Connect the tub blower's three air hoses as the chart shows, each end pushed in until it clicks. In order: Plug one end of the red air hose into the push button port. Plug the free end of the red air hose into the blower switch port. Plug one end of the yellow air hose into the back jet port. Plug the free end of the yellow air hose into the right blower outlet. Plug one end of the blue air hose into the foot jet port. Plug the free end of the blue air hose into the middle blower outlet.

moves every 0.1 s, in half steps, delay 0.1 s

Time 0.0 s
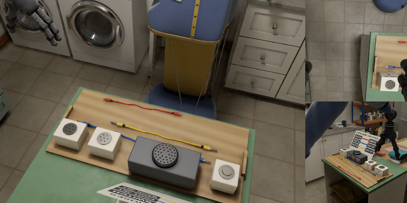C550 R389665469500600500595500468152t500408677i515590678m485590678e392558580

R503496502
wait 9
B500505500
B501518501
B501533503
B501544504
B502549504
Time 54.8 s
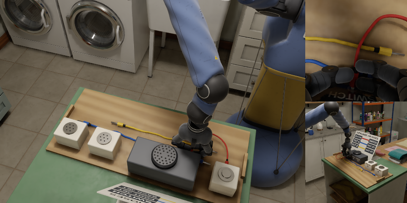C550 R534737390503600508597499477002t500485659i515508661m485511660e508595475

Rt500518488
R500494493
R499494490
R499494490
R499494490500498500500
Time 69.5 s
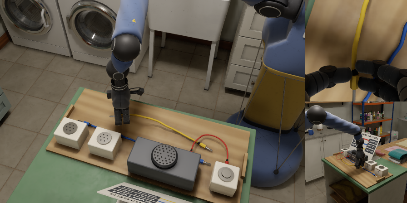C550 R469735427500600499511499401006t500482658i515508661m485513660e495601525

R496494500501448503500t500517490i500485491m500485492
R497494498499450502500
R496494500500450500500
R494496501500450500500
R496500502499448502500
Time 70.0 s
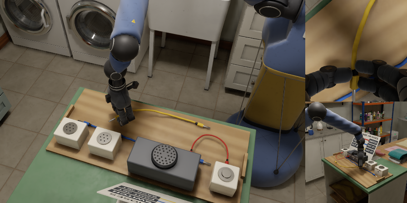C550 R466734427500600499558499418005t500483658i515507660m485513660e498596521

R496500502499448502500
R496498500500450500500
R493500496500452500500
R492502497501456503500
R495502497499464502500
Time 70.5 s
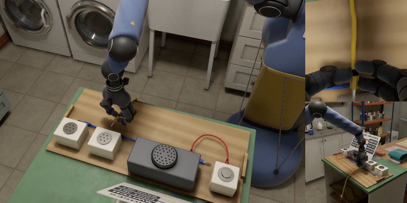C550 R464735426500600499589500455005t500483658i515507660m485513660e500592517

R499500497500476500500
R500498500500488500500t500516491i500486492m500486493
Rt500512494i500489494m500489495
hold
hold
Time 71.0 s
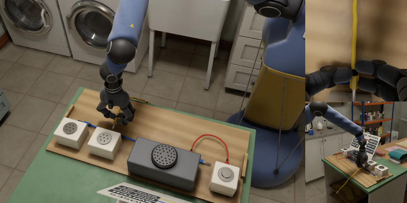C550 R463736425500600499597500474005t500482658i515507661m485513661e501591515

Rt500513493m500488494
R503496499500498500500
hold
hold
hold
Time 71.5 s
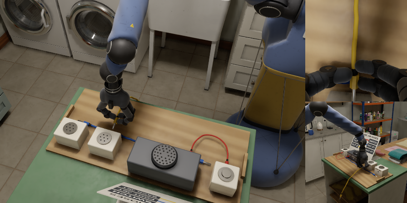C550 R463736425500600499597500475005t500482659i515507661m485513661e501591515

hold
hold
Rt500514493i500488493
R503496502t500513493
hold
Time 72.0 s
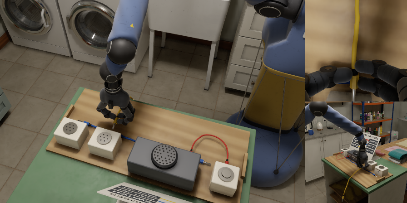C550 R463736425500600499597500475005t500483659i515507661m485513661e501591515

hold
hold
R502498501
hold
hold
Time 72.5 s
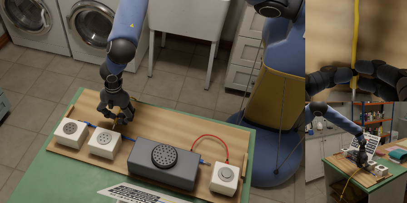C550 R463736425500600499597500475004t500483658i515506661m485513661e501591515

hold
hold
hold
hold
hold
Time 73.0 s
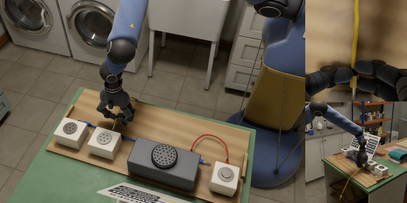C550 R463736425500600499597500475004t500483659i515506661m485512661e501591515

Rt500514492i500488493m500487493
R503496499500502500500t500513493i500489494m500489494
R501498498500506500500
R499498497500508500500m500488494
R500498493500508500500t500514492i500488493
